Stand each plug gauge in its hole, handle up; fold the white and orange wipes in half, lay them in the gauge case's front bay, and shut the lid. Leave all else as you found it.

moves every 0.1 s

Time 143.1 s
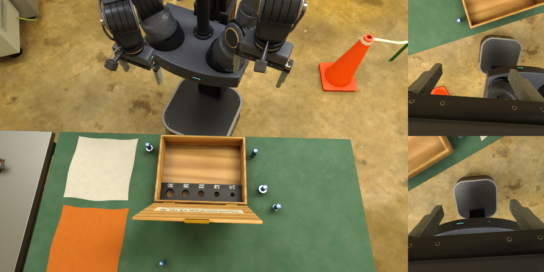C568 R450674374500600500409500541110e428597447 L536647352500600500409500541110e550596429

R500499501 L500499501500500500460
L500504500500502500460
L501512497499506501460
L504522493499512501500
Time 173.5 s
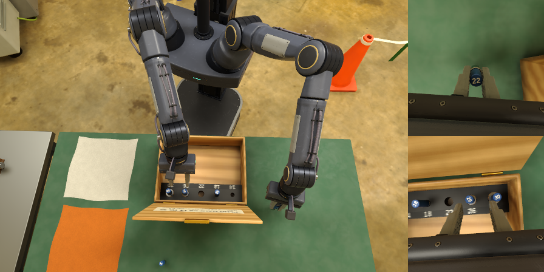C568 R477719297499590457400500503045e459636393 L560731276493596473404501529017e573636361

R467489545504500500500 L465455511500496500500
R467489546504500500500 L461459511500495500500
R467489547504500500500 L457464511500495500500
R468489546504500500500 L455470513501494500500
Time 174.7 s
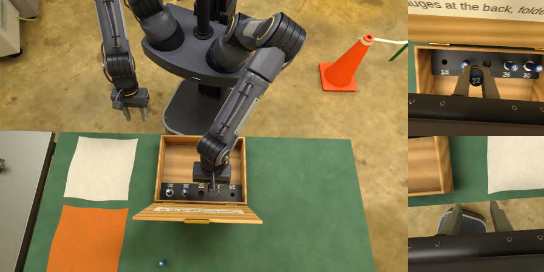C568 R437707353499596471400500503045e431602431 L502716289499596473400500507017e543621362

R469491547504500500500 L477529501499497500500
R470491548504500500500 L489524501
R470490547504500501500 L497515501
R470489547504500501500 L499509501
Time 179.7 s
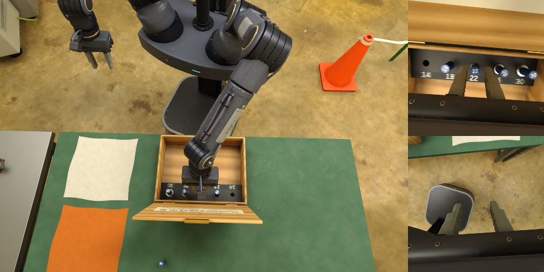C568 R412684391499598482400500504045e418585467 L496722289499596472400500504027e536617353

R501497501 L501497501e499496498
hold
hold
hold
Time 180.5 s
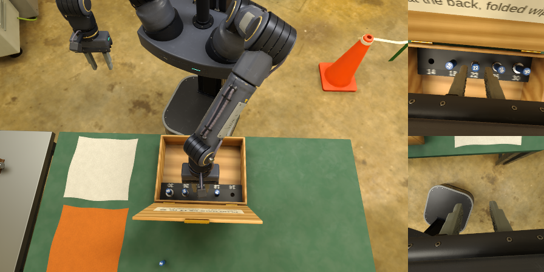C568 R412684389501598480400500498042e418583465 L497714290499596472400500504027e537612356

R495509487494486498500 L504465533502500500500
R496510485493484498500 L505475545503500500500
R496510484493483498500 L505484552503500500500
R496509483493483498500 L506488553503500500500
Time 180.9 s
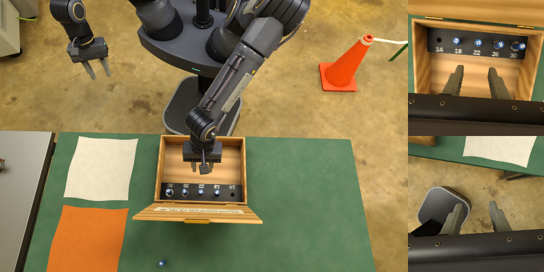C568 R410689383509596473403502476042e417584459 L498703305499597475400500504045e542600367

R496509483493483498500 L507491555503500500500
R496510484492484498500 L507493555503499500500
R497509485493484498500 L506495555503499499500
R497509485493484498500 L505495556503500499500
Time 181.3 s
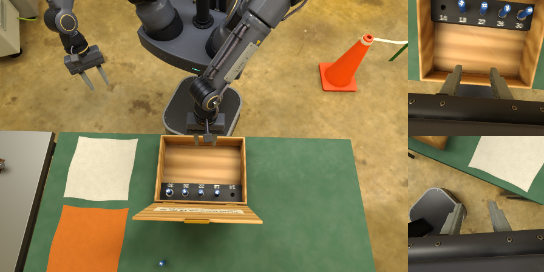C568 R408693376519592467411502454042e412586451 L501700328500598478400500503045e546592380

R498507487494487499500 L505496554503500500500
R499505490495490499500 L506496549503500500500
R500502494497493499500 L506497538503500500500
R500501497 L504498525
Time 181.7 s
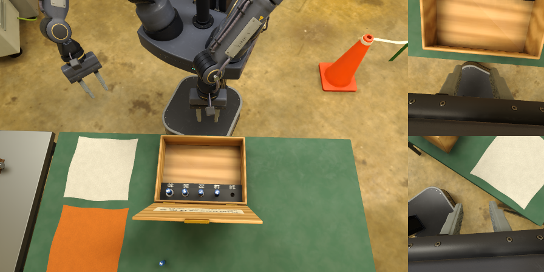C568 R407695371526590464419500441042e407589447 L503699347500598481400500504045e550587390

R500501499499499500500 L502499513
L501500505501500500500
hold
hold
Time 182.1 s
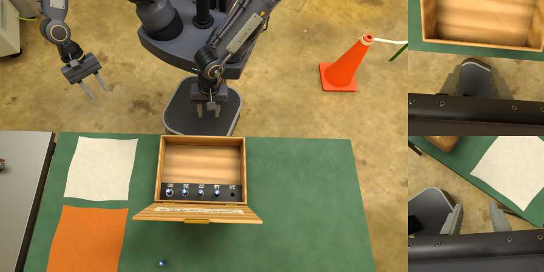C568 R407696371526589464420499440042e407589446 L504699350500598483400500504045e551587391

hold
L500499501
B501499503
B505497512
B512495526
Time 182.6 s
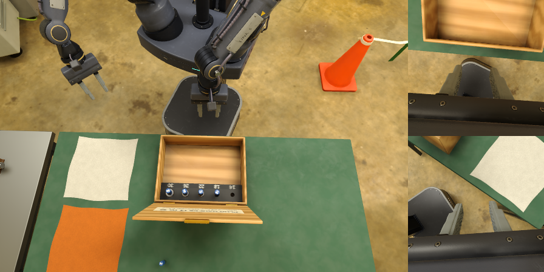C568 R408696369527589464420499439042e406589445 L504699350500598483400500503045e551587392

B519492540
B524490552
B528488563
B532487570
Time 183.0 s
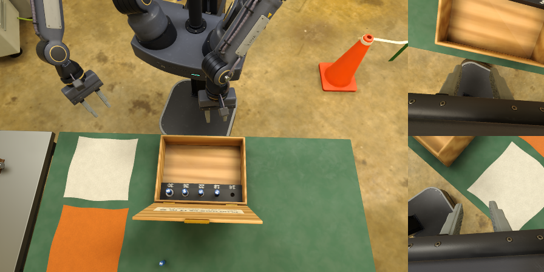C568 R413696351531589468429499429042e402589426 L512699345502599483401500489045e552587393

B535485577
B536485579
B537485581
B536486578
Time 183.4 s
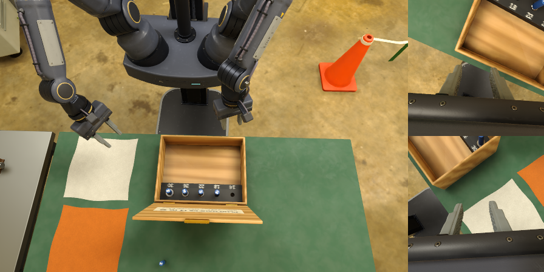C568 R428696324538589476447499415042e400589394 L525699340506598484406500467045e554587396

B533487573
B529488564
B525489555
B519491541
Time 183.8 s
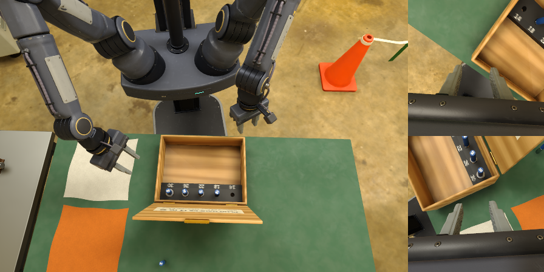C568 R445696304542589483464500407042e404589368 L537699338509599485414500450045e555587399

B513494529
B506497515
hold
hold
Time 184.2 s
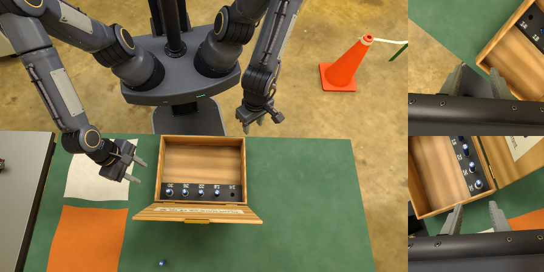C568 R450696299542589486469499405042e406589361 L541699338510599486416500445045e555587400

hold
hold
R497504489
R493507478
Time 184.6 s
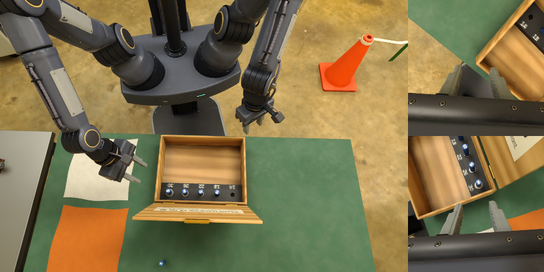C568 R450696298542589485469499405042e406590360 L541699338510598486416500445045e555587399

R490512464500499500500
R489514455
R489517449500499500500
R491518447500499500500
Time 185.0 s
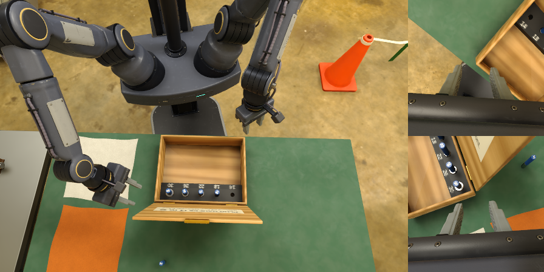C568 R446702281543589487470500405042e407598346 L541699338510598486416500445045e555587399

R498519445
R506518446500500499500
R514517449
R520518450
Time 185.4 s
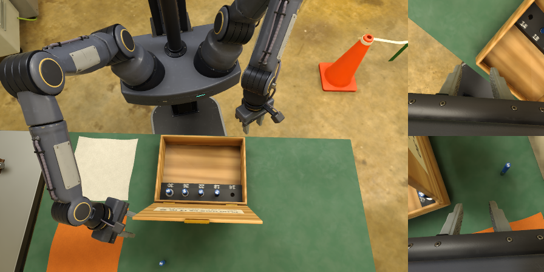C568 R447710258543589488471501404042e411614329 L541699338510598486416500445045e555587400

R527518452
R531518453499501500500
R534521458499502501500
R533524465
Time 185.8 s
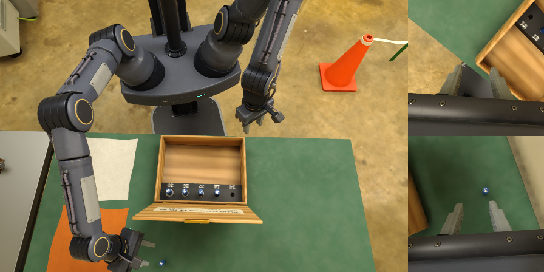C568 R458718239543589488470501405042e422634317 L541699338510598486416500445045e555587400

R525525478
R514522489
R504512497
hold
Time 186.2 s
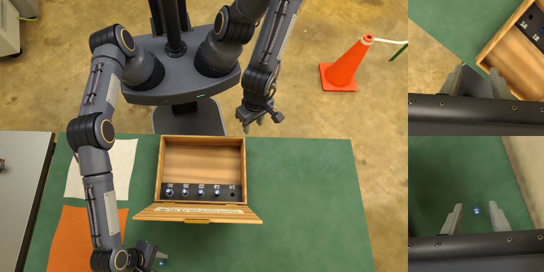C568 R465727232542590487470501405042e429648313 L541699338510598486416500445045e555587400

hold
R500499501
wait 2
R500507501
R499515500
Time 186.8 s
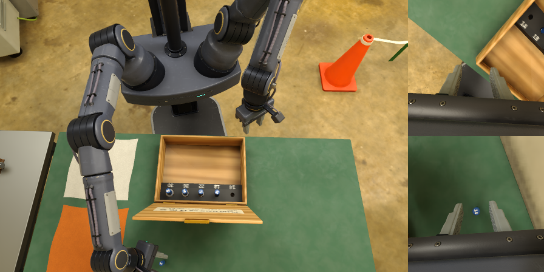C568 R465728232542590487469500405042e429649313 L541699338510598486416500445045e555587400

R499523500
R500525500499500501460
R500520501499500501460
R500512501500500500460
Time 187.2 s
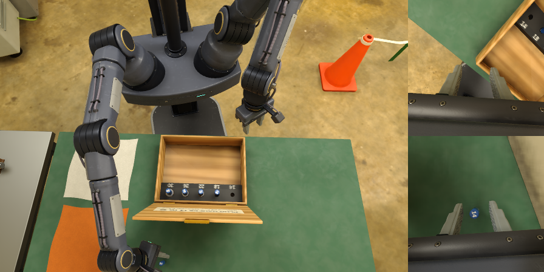C568 R465738232542590486470500405042e430656312 L541699338510599486416500445045e555587400

R499504501
hold
R500499502499500500470
hold
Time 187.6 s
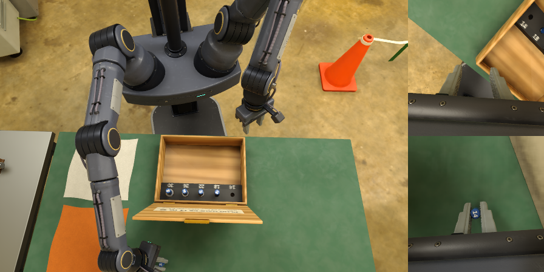C568 R465739232542590486469500405013e430657312 L541699338510598486416500445045e555587400

hold
hold
hold
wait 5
R498489503
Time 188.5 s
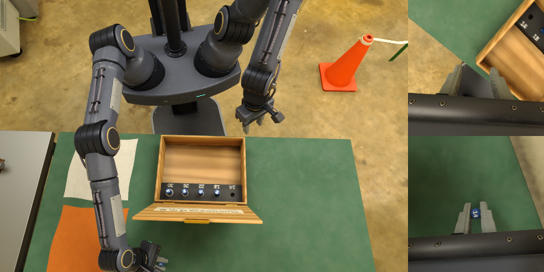C568 R465739232542590486470499405013e430657312 L541699338510599486416500445045e555587400

R494478506501501500500
R484468514501503500500e491457506
R474466526502504500500e482444512
R468468535503505501500e477441518
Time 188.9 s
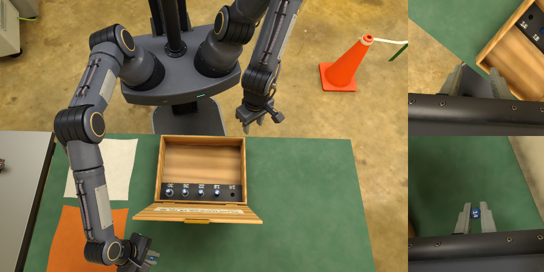C568 R458727239541590486465501406013e425640315 L541699338510599486416500445045e555587400

R467473539504506501500e478448521
R471478543504507502500
R474479547504508503500
R482480551504509504500
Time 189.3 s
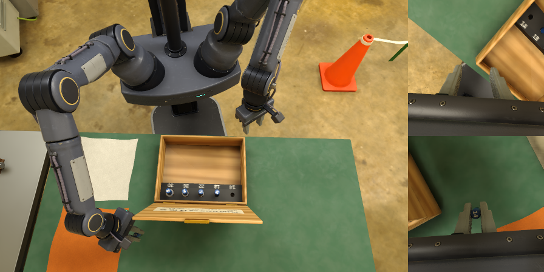C568 R446718257537592486455504411013e417619325 L541699338510599486416500445045e555587400

R489481552504509504500
R497482554504510504500
R504482553504510505500
R519483547503511505500
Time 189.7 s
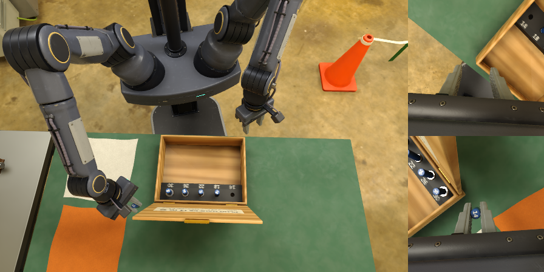C568 R446711278530594486443506418013e417602339 L541699338510599486416500445045e555587399

R533484538503511505500
R545488525502511505500
R552494511502510504500
R557498504501510503500e553502506
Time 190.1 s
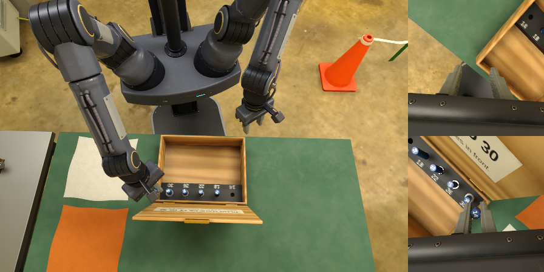C568 R465707286522596484430504428013e432595347 L541699338510598486416500445045e555587399

R557499502500509502500e553505506
R556499502499508502500
R556500501499508502500
R554502500498508501500
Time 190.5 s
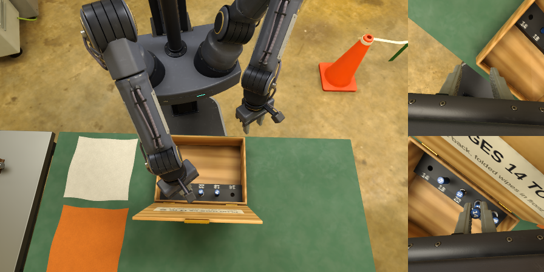C568 R488707286516597481422501437013e453598350 L541699338510598486416500445045e555587399

R554503500498509501500
R555505501498509501500
R554507501497508500500
R554511502495508498500
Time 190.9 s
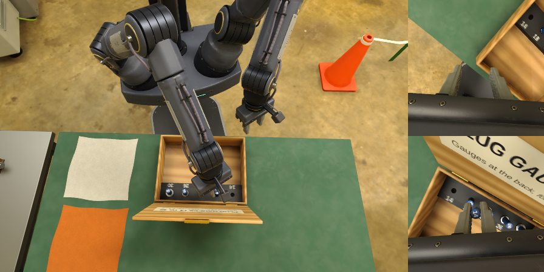C568 R511710286513596476415498447013e471605355 L541699338510599486416500445045e555587399

R549516502493508497500
R538524503490506494500
R526531504489503491500
R511529503491501493500
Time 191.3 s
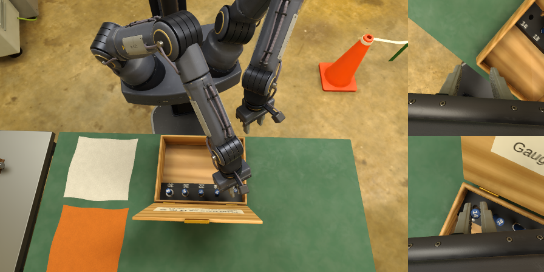C568 R525721287518591463411499454013e484614359 L541699338510599486416500445045e555587399

R502523502495501496500 L498499501
R499515501
R498508500
R499505500
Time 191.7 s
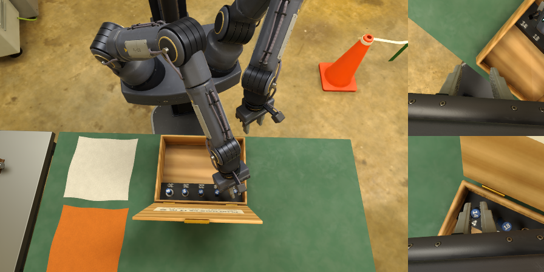C568 R526727287520590460411500455013e486618358 L541699338510599486416500445045e555587399

R499503500
R499502501
hold
R498500501
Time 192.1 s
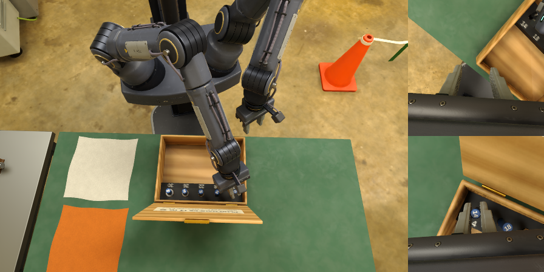C568 R526728287520590460411500455013e487619358 L541699338510599486416500445045e555587400

hold
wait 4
R499500502
R498502504
R497504505
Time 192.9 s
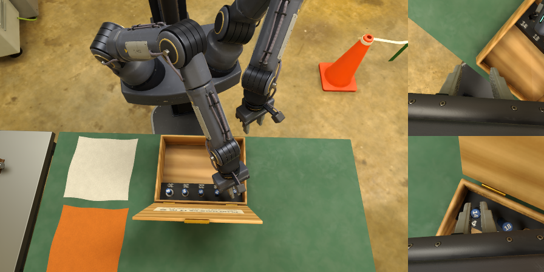C568 R526728288520590460411500455013e487619358 L541699338510599486416500445045e555587400

R497504504
R499503500
R500502498
R500502498
